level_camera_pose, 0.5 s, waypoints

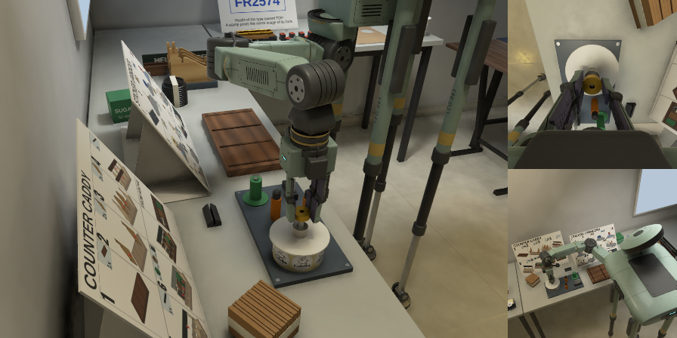R 97 490 613, 0 100 0, -96 0 -28, 30. Base. Camera 612, 1 55 84, 100 -2 0
R524622403500600500404500472030 B500500500

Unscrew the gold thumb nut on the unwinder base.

R524622403500600500401500516045
